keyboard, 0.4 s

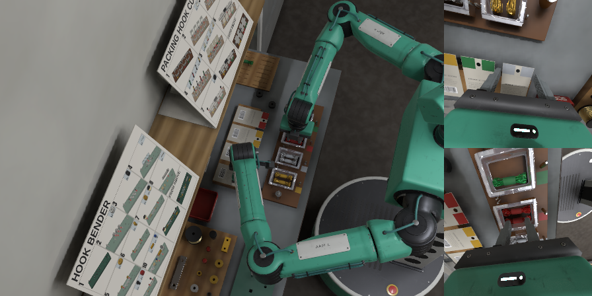R 190 1718 812, 0 100 0, 95 0 -31, 30. L 1 1721 665, 0 100 0, -30 0 -95, 74. Base. Camera 1755, -4 91 41, 100 4 0

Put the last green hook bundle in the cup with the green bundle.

R> a1 f1 z40 L> d2 f6
